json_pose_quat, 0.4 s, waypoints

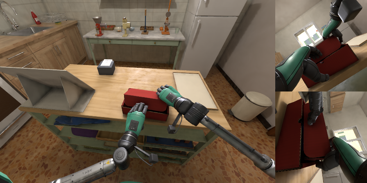R 526 -92 920, 69 -10 -72, 48 80 35, 38, tips 17 24 123, 17 82 125, 4 72 124, -13 75 122, -27 76 109. L 425 14 889, 75 -18 -64, -63 11 -77, 70, tips 15 -4 124, 21 -89 125, 4 -88 125, -12 -90 121, -28 -91 109. Base. Head 6 39. Camera 121 8 1340, 72 8 -69, 11 -99 -1
{"right": {"position": [0.526, -0.092, 0.920], "rotation": [0.367, 0.306, 0.876, 0.070], "gripper": 0.038, "thumb": [0.017, 0.024, 0.123], "index": [0.017, 0.082, 0.125], "middle": [0.004, 0.072, 0.124], "ring": [-0.013, 0.075, 0.122], "little": [-0.027, 0.076, 0.109]}, "left": {"position": [0.425, 0.014, 0.889], "rotation": [0.258, -0.574, 0.699, -0.340], "gripper": 0.070, "thumb": [0.015, -0.004, 0.124], "index": [0.021, -0.089, 0.125], "middle": [0.004, -0.088, 0.125], "ring": [-0.012, -0.090, 0.121], "little": [-0.028, -0.091, 0.109]}, "base": [0.000, 0.000, 0.000], "head": [0.107, 0.673]}

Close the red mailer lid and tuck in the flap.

{"right": {"position": [0.526, -0.092, 0.908], "rotation": [0.361, 0.292, 0.884, 0.049], "gripper": 0.013, "thumb": [0.017, 0.033, 0.122], "index": [0.020, 0.062, 0.123], "middle": [0.004, 0.067, 0.124], "ring": [-0.013, 0.067, 0.122], "little": [-0.027, 0.070, 0.109]}, "left": {"position": [0.425, 0.014, 0.887], "rotation": [0.255, -0.575, 0.700, -0.338], "gripper": 0.071, "middle": [0.004, -0.091, 0.126], "ring": [-0.012, -0.089, 0.121]}, "head": [0.105, 0.674]}
